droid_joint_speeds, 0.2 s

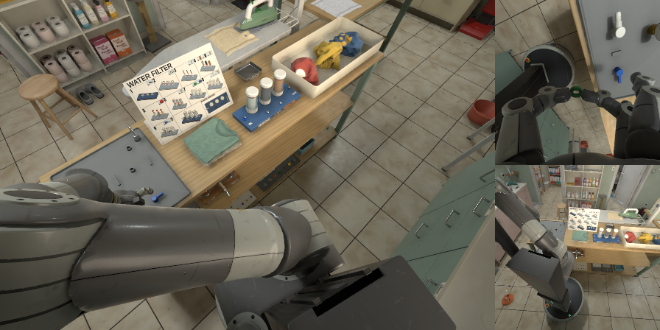R joints -86 42 -42 117 21 49 16, 352 333 135, -1 -14 -99, 99 -10 0, 16, tips 0 -23 158, 30 101 173, 0 16 160, -30 100 174. Torso joints 902. Base. Head -26 60. Camera 0 128 895, 45 -22 -87, -44 -90 0

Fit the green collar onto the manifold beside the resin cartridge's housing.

[-0.01, 0.00, 0.00, 0.01, 0.00, 0.00, 0.01, 0.99, 0.000, 0.000, 0.000, 0.000, 0.000, 0.000, 0.000, 0.000, 0.000, 0.000, 0.000, 0.000, 0.000, 0.000, 0.000, -0.58, 0.00, 0.00]
